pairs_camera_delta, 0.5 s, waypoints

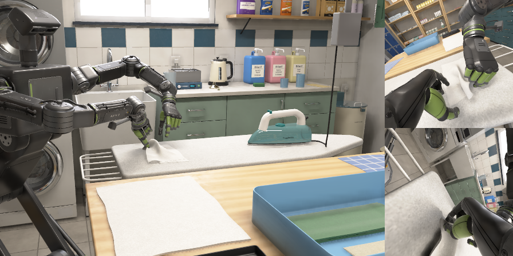R -187 70 1570, 39 84 38, -38 -23 90, 0, tips 15 40 123, 17 54 124, 7 45 63, -10 43 56, -22 42 51. L -120 23 1618, -22 97 -2, -43 -8 90, 39, tips 15 -9 124, 15 -84 125, 7 -43 74, -10 -40 66, -21 -39 60. Camera 462, 1 -97 -24

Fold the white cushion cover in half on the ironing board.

R: position x=+0 y=+0 z=+0 rotation rx=+0.0 ry=+0.0 rz=+0.0 thumb thumb_x=+3 thumb_y=+16 thumb_z=-6 index index_x=+2 index_y=-16 index_z=-7 middle middle_x=+0 middle_y=+0 middle_z=+0 ring ring_x=+0 ring_y=+0 ring_z=+0 little little_x=+1 little_y=-1 little_z=+0 | L: position x=+0 y=+8 z=-11 rotation rx=+4.8 ry=+1.8 rz=-0.6 grip=-1 thumb thumb_x=+0 thumb_y=+0 thumb_z=+0 index index_x=+0 index_y=+1 index_z=+0 middle middle_x=+0 middle_y=+0 middle_z=+0 ring ring_x=+0 ring_y=+0 ring_z=+0 little little_x=+0 little_y=+0 little_z=+0
